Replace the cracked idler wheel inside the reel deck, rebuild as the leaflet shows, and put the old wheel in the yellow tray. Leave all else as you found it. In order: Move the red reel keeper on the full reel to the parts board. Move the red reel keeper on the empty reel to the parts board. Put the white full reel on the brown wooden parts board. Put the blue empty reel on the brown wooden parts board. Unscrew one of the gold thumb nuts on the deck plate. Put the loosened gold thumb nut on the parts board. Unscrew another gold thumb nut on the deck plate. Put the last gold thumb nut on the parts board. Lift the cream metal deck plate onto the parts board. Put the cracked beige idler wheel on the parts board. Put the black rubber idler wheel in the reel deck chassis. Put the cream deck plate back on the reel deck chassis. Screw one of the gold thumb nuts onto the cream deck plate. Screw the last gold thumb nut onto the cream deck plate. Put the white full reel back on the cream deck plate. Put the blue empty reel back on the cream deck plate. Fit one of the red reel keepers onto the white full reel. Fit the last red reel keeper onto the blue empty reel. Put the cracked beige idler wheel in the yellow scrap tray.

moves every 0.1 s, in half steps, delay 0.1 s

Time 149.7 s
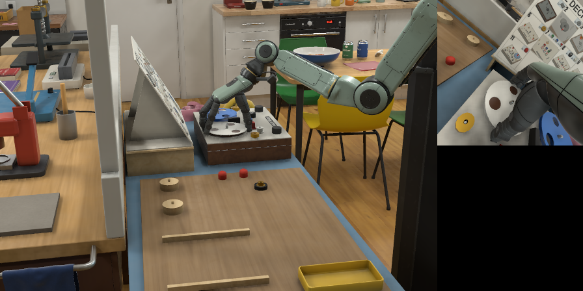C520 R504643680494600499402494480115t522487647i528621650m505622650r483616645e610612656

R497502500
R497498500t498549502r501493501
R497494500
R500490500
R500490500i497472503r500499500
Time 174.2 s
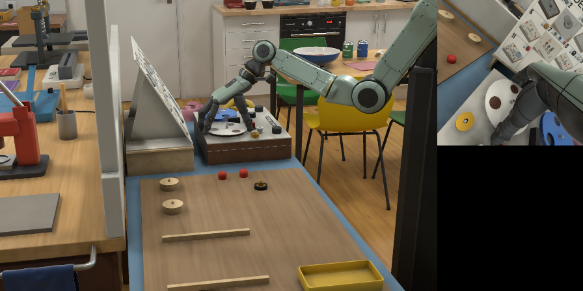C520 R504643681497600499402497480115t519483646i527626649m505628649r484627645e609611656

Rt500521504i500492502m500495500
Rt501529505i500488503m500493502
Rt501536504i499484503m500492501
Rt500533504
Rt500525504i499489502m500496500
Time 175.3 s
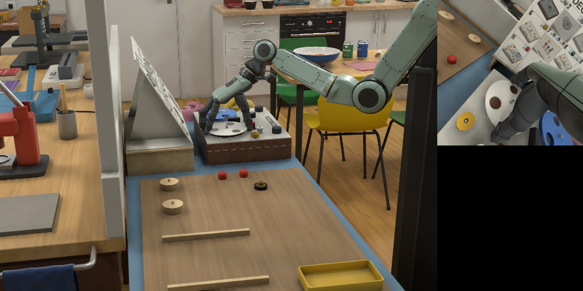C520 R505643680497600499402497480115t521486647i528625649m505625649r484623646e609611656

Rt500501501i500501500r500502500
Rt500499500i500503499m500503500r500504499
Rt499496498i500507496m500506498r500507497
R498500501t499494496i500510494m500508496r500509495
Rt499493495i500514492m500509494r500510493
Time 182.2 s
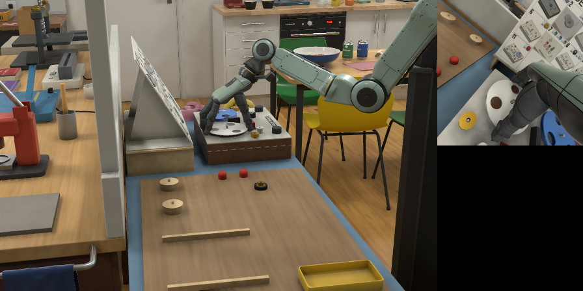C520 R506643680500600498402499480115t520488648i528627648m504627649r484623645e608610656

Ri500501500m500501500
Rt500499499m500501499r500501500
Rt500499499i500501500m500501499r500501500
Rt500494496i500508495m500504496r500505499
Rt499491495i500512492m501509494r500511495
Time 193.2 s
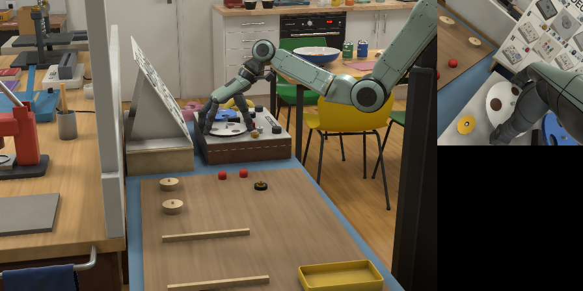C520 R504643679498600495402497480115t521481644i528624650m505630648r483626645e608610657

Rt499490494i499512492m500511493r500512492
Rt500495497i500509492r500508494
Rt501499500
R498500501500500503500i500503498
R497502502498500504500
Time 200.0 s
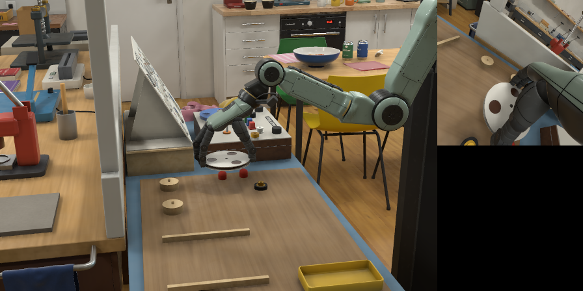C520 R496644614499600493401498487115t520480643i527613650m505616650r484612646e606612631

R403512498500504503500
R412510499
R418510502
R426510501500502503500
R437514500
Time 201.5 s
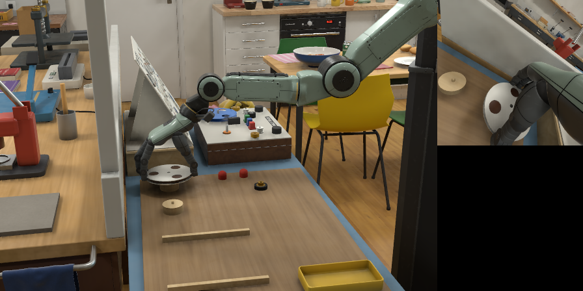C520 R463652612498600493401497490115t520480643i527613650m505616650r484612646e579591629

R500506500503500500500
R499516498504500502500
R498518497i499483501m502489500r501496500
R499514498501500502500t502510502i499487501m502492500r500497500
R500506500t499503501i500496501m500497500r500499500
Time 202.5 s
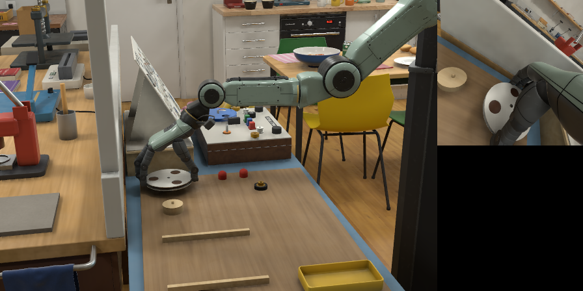C520 R462656612496600495401496490115t520478641i528616650m505618650r483613646e579591629

Rt503493496i499509499m500510499r500509500
Rt502489494i500515495m500515495r500516497
Rt499489493i500518491m500518491r500520493
Rt498492493i500516490m501514491r501514493
Rr501511493
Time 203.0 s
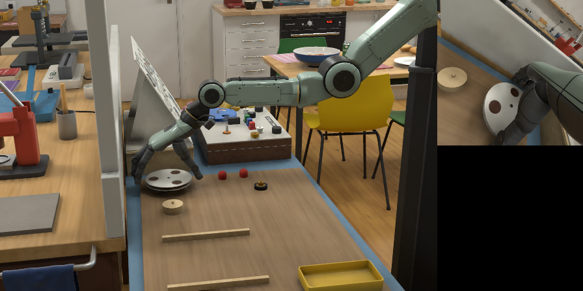C520 R462656612497600495401496490115t520464634i527637642m505638642r484635640e579591629

Rt500500499r500507495
Rt500501502
hold
Rt499502503
Rt500503502
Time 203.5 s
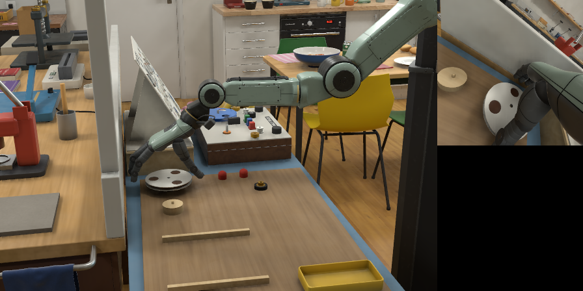C520 R462656612497600495401496490115t520464635i527641639m506641640r484642635e579591629

Rt500504502
Rt500503501
Rt500503501
hold
Rt500502501
R502498499
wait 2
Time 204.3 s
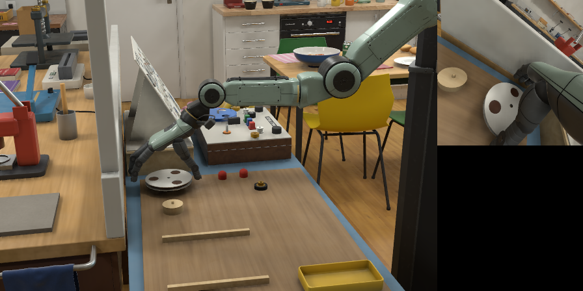C520 R462655612497600495401496490115t519471638i527641639m506641640r484642635e579591629

R500482500
R503462500
R524458502
R548466504
R565472503
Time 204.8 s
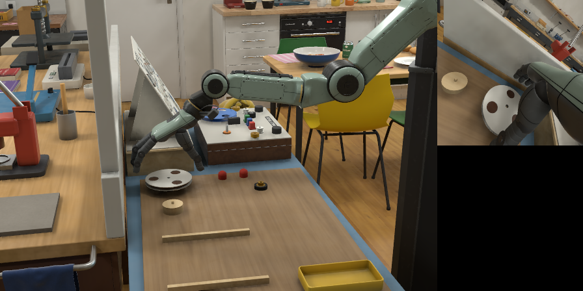C520 R468647612496600495401496490115t519471638i527641639m506641640r484642635e585597629

R575480503
R584486504
R591486504
R596486504499498498500
R600484506
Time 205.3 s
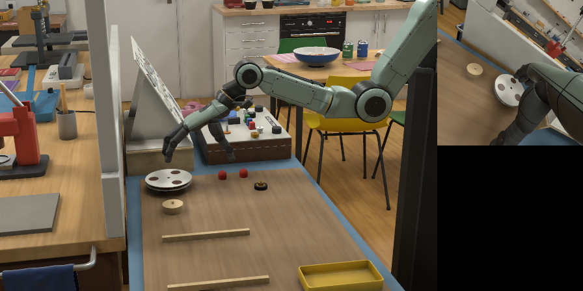C520 R491642614495600495401494489115t519471638i527641639m506641640r484642635e606612630

R603484507500498497500
R602484505
R600484506500498497500
R598482516
R585480533500498497500
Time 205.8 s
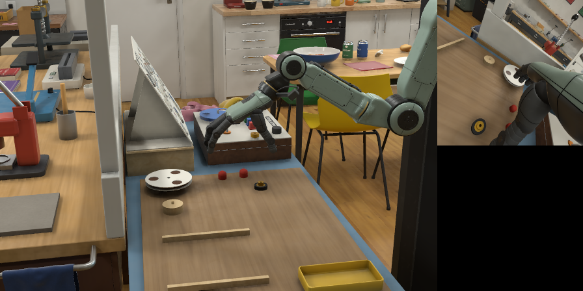C520 R519637617494600495401494488115t519471638i527641639m506641640r484642635e628621632

R547480562
R507480588498498497500
R481486600
R469492601500498497500
R468494600502498499500
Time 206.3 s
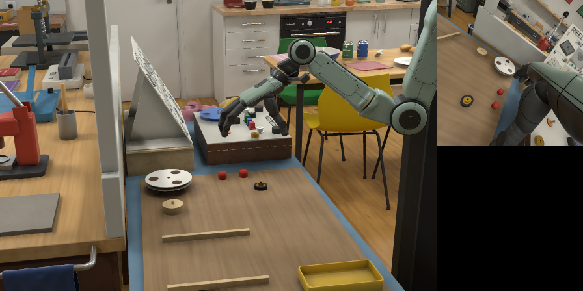C520 R522632640496600494401495487115t519471638i527641639m506641640r484642635e626620639

R471494600
R472498599501500502500
R471500600
R471500600
R470500599
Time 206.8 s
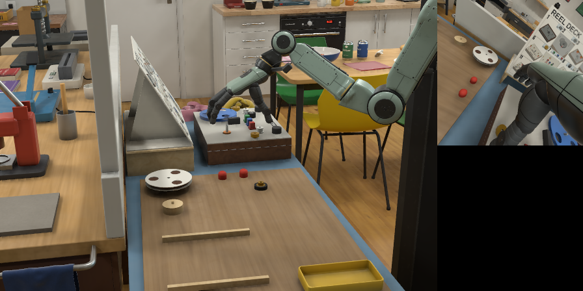C520 R513632667495600494401495486115t519471638i527641639m506641640r484642635e616615650

R471500597501498502500
R472498599
R471498600
R470500599
R470500599501500502500
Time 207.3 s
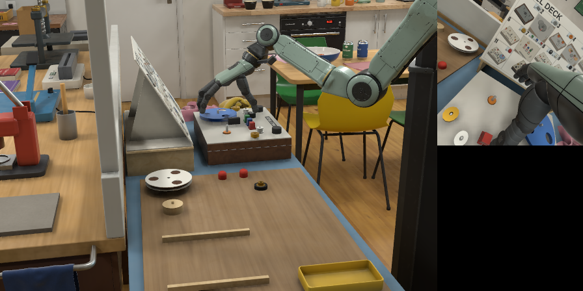C520 R504632695495600493401494484115t519471638i527641639m506641640r484642635e605606665

R471498597
R473498596501500502500
R474500588
R480510566
R488518540
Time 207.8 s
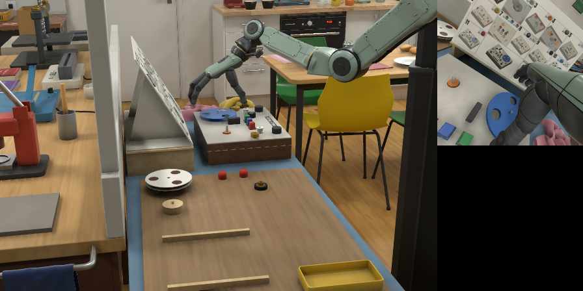C520 R497633720495600493402494484115t519471638i527641639m506641640r484642635e595591681

R495514516
hold
R500500497
hold
R500504500
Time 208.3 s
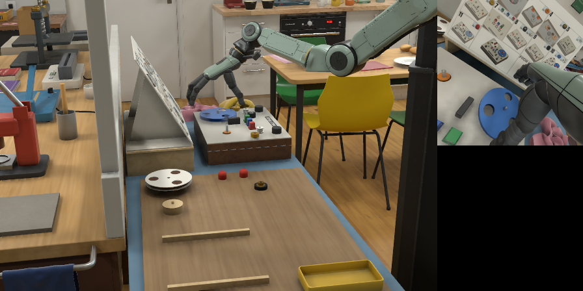C520 R496635722495600494402494484115t519471638i527641639m506641640r484642635e595590682

R500522500500498500500
R499536498
R499536498
R500528500
R502518499
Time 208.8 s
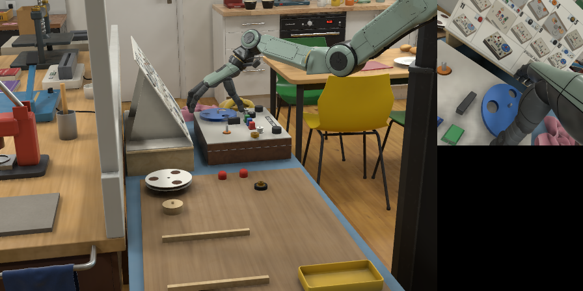C520 R496642722495600493402494483115t519471638i527641639m506641640r484642635e595590682

hold
R502502499
R500500500t500502501i500499501m500498501r500498501
Rt500505504i500495504m500495504r500495504
Rt500509506i500492506m500492506r500492506
Rt500510506i500490507m500490507r500490507
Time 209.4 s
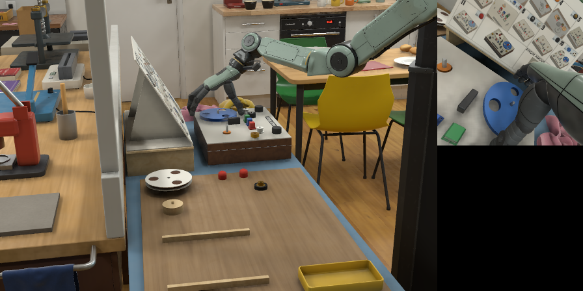C520 R496643722495600494402494483115t519474640i527638641m506638642r484639638e595590682

Ri500489506m500489506r500489506
Rt500497498i500489505m500489504r500489504
Rt500494495i500489503m500489501r500489502
Ri500490502m500489501r500490501
Ri500491500m500489500r500490500
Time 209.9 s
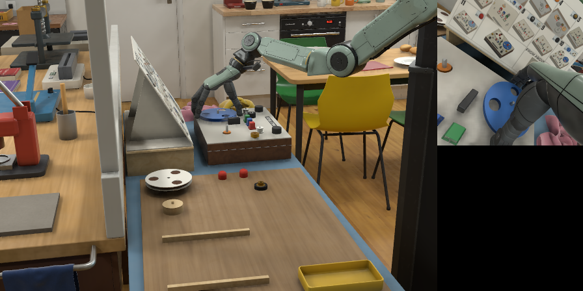C520 R496643722495600494402494483115t519475641i527621650m506620649r484621645e595590682

Rm500499500r500495500
Ri501500500r500496500
Rt500507503i500497501m500498500
Rt501516506i500491502m500494500
Rt501524507i499485502m500491500
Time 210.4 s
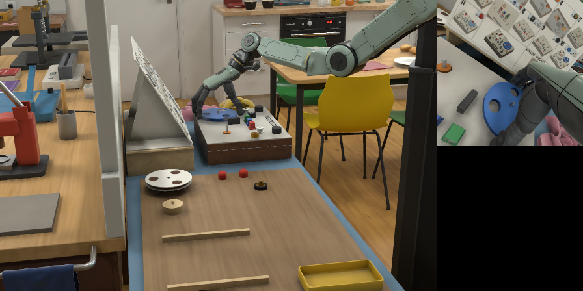C520 R496643722495600494402494483115t519477641i527616650m506618650r484613645e595590682

Ri499485502m500491501r500499500
Rt498518504i499483502m500490500r500494501
Rt496516503m501488500
Rt495515503i499481502
Rt494515502r501494500
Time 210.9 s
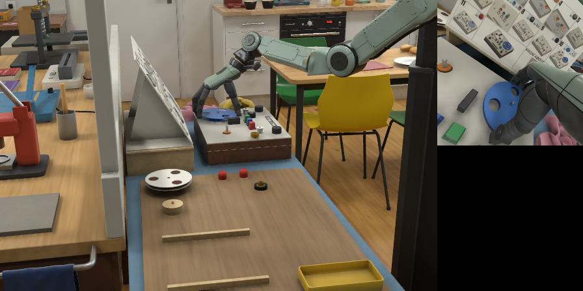C520 R496643722495600494402494483115t523483644i528617650m505619649r483613646e595590682

hold
Rt493515502
hold
R500496500
R500490500
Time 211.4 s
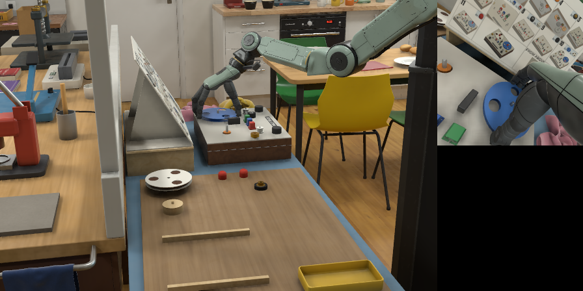C520 R496643722495600494402494483115t520482645i528616650m505618649r484613645e595590682

R501484502t494514502m501488501
R501482502
R500488500
hold
hold
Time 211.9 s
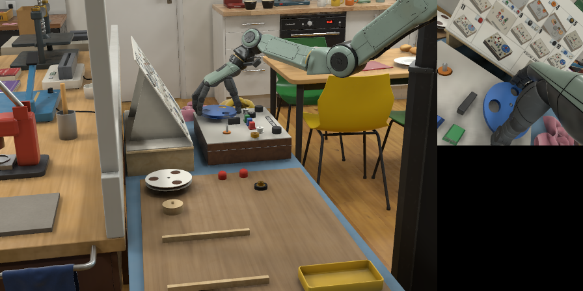C520 R496640722495600494402494483115t519482645i528616650m505618650r484614645e595590682

R498496501
R500482500
R502468496t495513501r501493501
R509470473
R518482441
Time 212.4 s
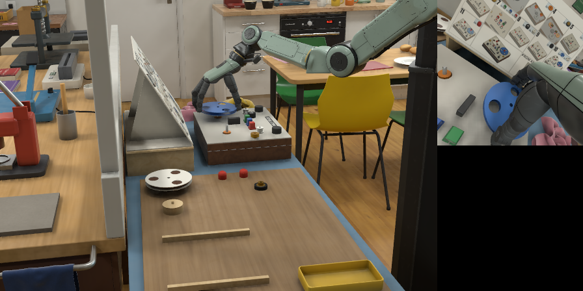C520 R497635721494600494402493483115t518482645i528616650m505618650r484614645e596592680

R526492412500498500500
R532498393
R534502383499496498500
R536502379
R537502377
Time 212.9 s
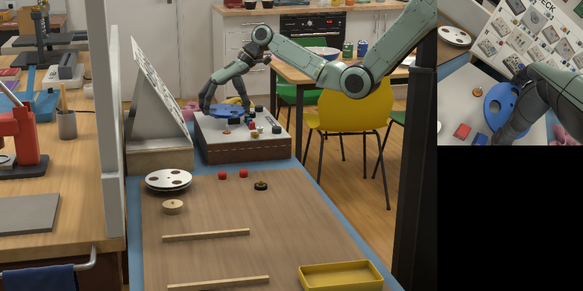C520 R505634694494600494402493481115t518482644i528615650m505618650r484613646e607608663

R537502377498496497500t497512501r501494500
R537502377
R537502377
R537502377499496498500
R538500378
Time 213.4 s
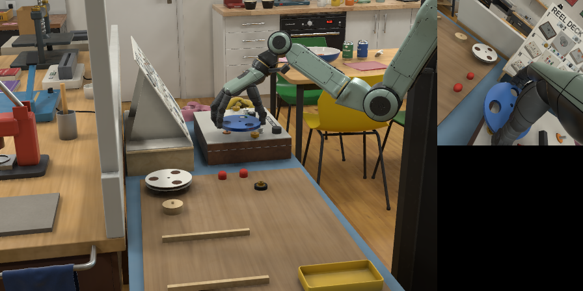C520 R515634660495600494402494480115t518482643i528615650m505617650r484613646e620617646

R538504378498496497500
R535508378t498512502
R526514379
R513520382497496500500
R474522394
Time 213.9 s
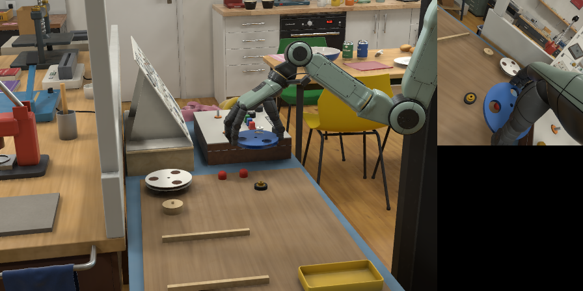C520 R524636626496600494403495477115t519481644i528615650m505617650r484613645e630621635

R432522408
R408522419497496500500
R397522425
R398518429498498501500
R402516431500498503500
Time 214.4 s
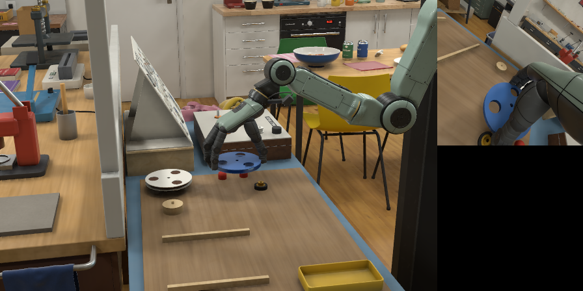C520 R504643602498600492403497475115t519481644i528615650m505617650r484613645e611614628

R407514438500498503500
R414514443
R420514448500498503500
R429512453
R436508459
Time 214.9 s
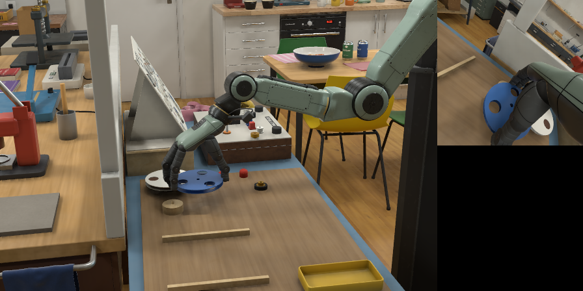C520 R480648584499600493404497472115t519481644i528615650m505617650r484613645e590600619

R443512465497500502500
R457518473t499512502i498483501r500494501
R471518485500500503500
hold
R497500502
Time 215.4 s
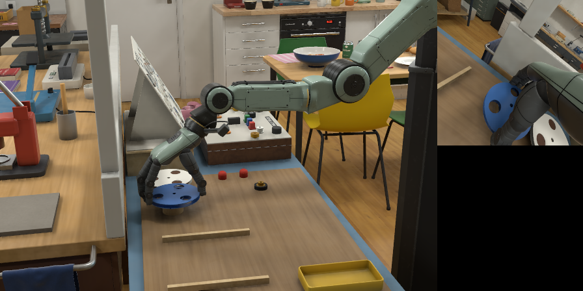C520 R469652576499600492404497472115t520481644i527614650m505617650r483612646e580590615

hold
hold
hold
Rt496512502i498484502m502490500
R500500503
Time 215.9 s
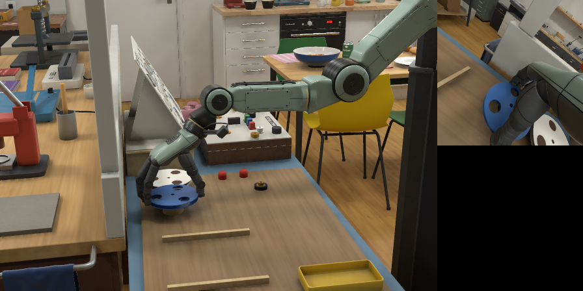C520 R469652576498600492404496472115t521481644i527614650m505617650r483612646e580590615

hold
hold
hold
R497508500
R497514500501500502500
